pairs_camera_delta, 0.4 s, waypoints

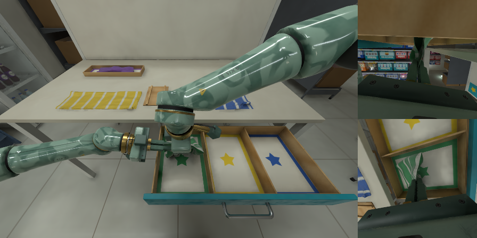R 19 88 415, 12 51 85, 0 86 -52, 3. L -39 100 438, 97 13 20, 0 -84 54, 5. Base. Head 0 46. Camera 1191, 0 -70 -72

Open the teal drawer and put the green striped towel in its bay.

R: position x=+0 y=+19 z=-16 rotation rx=+1.9 ry=+0.5 rz=+0.1 grip=-3 | L: position x=-1 y=+17 z=-16 rotation rx=+2.6 ry=+0.0 rz=+0.0 grip=+2 | base forward=+0 left=+0 turn_left=+0.0
